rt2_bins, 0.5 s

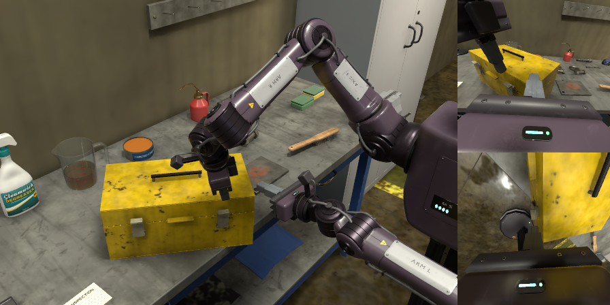R 404 -476 219, -27 -2 -96, -60 -78 19, 0. L 322 -422 225, -5 -99 -14, -100 5 0, 0. Camera 1019 107 904, -61 -57 -55, -68 73 0

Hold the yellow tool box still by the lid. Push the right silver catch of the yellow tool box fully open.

0 126 126 120 128 128 128 252 127 118 122 128 128 128 255
